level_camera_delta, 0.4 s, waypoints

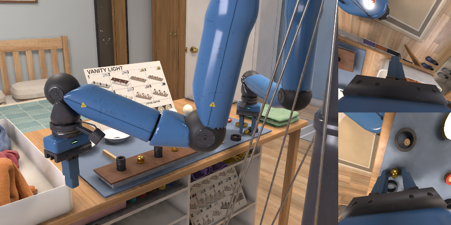R 336 493 1285, 0 100 0, -94 0 35, 39. L -230 390 675, 0 100 0, -61 0 -79, 0. Base. Camera 1319, 0 31 95, 100 0 0

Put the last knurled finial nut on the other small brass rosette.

R500505500500501500461 L500500500500501500500 B500500500
